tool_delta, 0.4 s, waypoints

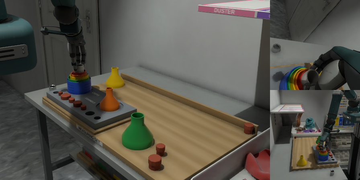R -217 325 1079, 0 100 -2, 15 2 99, 33, tips 15 22 125, 21 69 125, 4 70 125. Base. Camera 477, 0 37 93, 100 -1 0

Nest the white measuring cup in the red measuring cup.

R501499505500500500485t501514497i499490498m500494498 B500500500
